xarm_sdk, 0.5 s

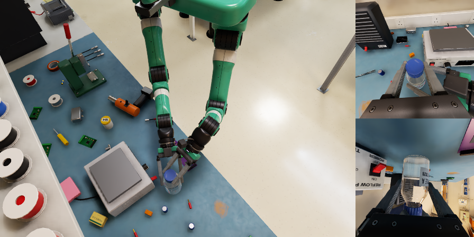R 518 265 69, 68 60 -43, -66 75 0, 69. L 519 265 136, 79 -21 -57, -25 -97 0, 46. Base. Camera 722 528 1020, -41 -37 -84, -57 82 -8
right.set_servo_cartesian([518.1, 264.5, 69.2, -179.8, 64.8, -138.4])
right.set_gripper_position(736)
left.set_servo_cartesian([518.9, 265.3, 135.8, 179.9, -55.0, -14.5])
left.set_gripper_position(487)
base.move(0.0, 0.0, 0.0)

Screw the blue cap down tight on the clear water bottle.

right.set_servo_cartesian([517.7, 264.4, 69.1, -179.9, 65.2, -138.4])
right.set_gripper_position(632)
left.set_servo_cartesian([519.4, 265.4, 131.8, 180.3, -54.7, -47.9])
left.set_gripper_position(449)
base.move(-0.1, 0.0, 0.0)
